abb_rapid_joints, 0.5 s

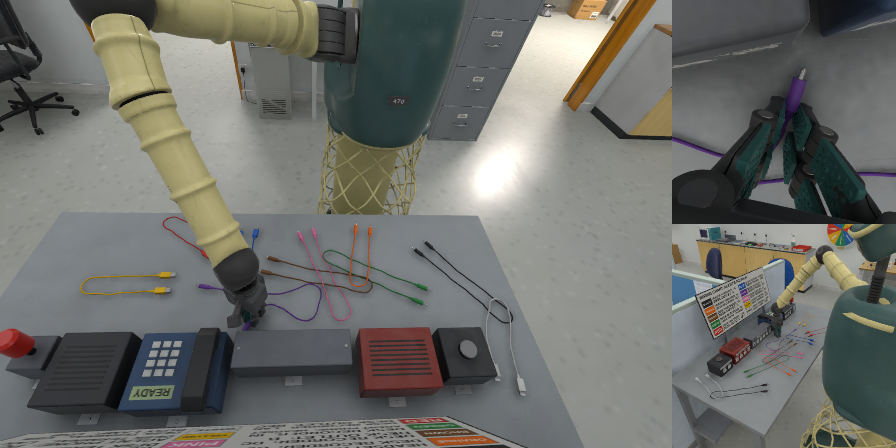R joints 118 41 20 102 -72 -38 66, 699 -390 838, 0 0 -100, -46 -89 0, 11. Torso joints 734. Base. Camera 1024 -234 1593, -64 7 -77, 3 100 6
MoveAbsJ [118.0,41.2,19.8,102.3,-72.2,-38.5,66.1], vmax, fine, tool0;
g_MoveTo 10.9;
Set_torso [734.1];
Set_base [0.0,0.0,0.0];

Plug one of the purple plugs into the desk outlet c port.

MoveAbsJ [118.1,41.3,19.9,102.4,-72.1,-38.7,65.4], vmax, fine, tool0;
g_MoveTo 26.1;
